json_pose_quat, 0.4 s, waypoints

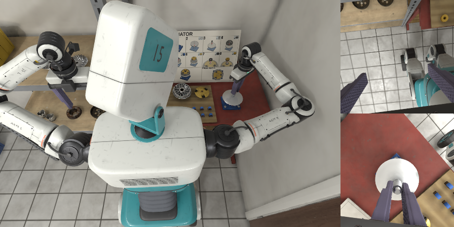R 439 -425 115, 0 0 -100, -58 81 0, 19. L 231 240 331, 0 0 -100, 0 -100 0, 128. Base. Camera -215 -67 912, 55 0 -83, -4 -100 -2
{"right": {"position": [0.439, -0.425, 0.115], "rotation": [0.002, 0.307, -0.952, -0.002], "gripper": 0.019}, "left": {"position": [0.231, 0.240, 0.331], "rotation": [0.000, 1.000, 0.000, 0.000], "gripper": 0.128}, "base": [0.000, 0.000, 0.000]}

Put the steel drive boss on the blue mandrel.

{"right": {"position": [0.440, -0.425, 0.098], "rotation": [-0.002, 0.304, -0.953, -0.001], "gripper": 0.034}, "left": {"position": [0.231, 0.241, 0.331], "rotation": [0.000, 1.000, 0.000, -0.001]}}
